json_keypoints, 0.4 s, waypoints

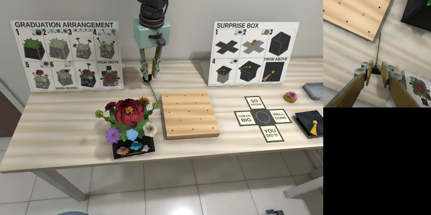R 817 145 95, -2 0 -100, -88 47 2, 28. Base. Camera 340 -270 671, 50 35 -80, 63 -77 6
{"arm": {"points": [819.0, 144.8, 215.2, 838.0, 133.8, 94.8, 795.8, 156.4, 95.6]}, "base": [0.0, 0.0, 0.000]}

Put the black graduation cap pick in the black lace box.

{"arm": {"points": [815.6, 142.6, 151.5, 837.0, 131.1, 31.6, 795.1, 154.2, 31.4]}}
